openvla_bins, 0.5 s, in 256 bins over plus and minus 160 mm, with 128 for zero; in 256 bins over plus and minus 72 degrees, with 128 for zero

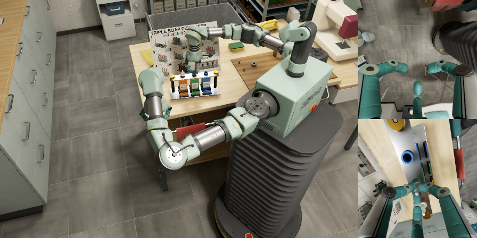R 86 -271 1702, 3 67 74, -63 59 -51, 10, tips 0 -13 147, 11 6 147, -12 6 147. L -84 20 1228, 5 67 74, 73 -53 44, 44, tips 0 30 132, 26 -15 133, -26 -15 133. Base. Camera 1231, -4 -67 -74

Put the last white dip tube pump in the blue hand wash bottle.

130 107 108 128 128 128 58 128 119 128 136 133 128 121 133 128 128 128 128 128 128 128 78 128 128 128 128 128 128 128 128 128 128 128 128
